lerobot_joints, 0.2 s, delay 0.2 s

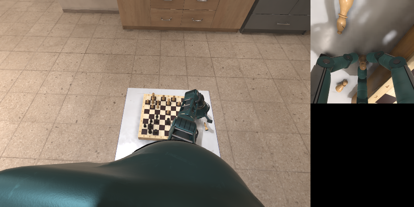R joints 2 35 39 -42 -66 -92, 562 -86 419, 0 0 -100, -26 97 0, 19, tips 0 -18 152, 16 9 152, -16 9 152. Torso joints 385. Camera 94 23 1264, 48 17 -86, 34 -94 0
{"j1.pos": 2.3, "j2.pos": 34.6, "j3.pos": 38.9, "j4.pos": -41.9, "j5.pos": -66.4, "j6.pos": -92.2, "grip.pos": 13, "thumb_x.pos": 0.0, "thumb_y.pos": -17.6, "thumb_z.pos": 151.8, "index_x.pos": 15.5, "index_y.pos": 9.0, "index_z.pos": 151.7, "middle_x.pos": -15.9, "middle_y.pos": 9.2, "middle_z.pos": 151.8, "t1.pos": 384.6}

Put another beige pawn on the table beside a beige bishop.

{"j1.pos": 2.3, "j2.pos": 33.4, "j3.pos": 43.9, "j4.pos": -40.9, "j5.pos": -69.2, "j6.pos": -94.7, "grip.pos": 18, "thumb_x.pos": 0.0, "thumb_y.pos": -21.2, "thumb_z.pos": 152.8, "index_x.pos": 18.5, "index_y.pos": 11.0, "index_z.pos": 152.7, "middle_x.pos": -18.4, "middle_y.pos": 10.6, "middle_z.pos": 152.9, "t1.pos": 384.7}
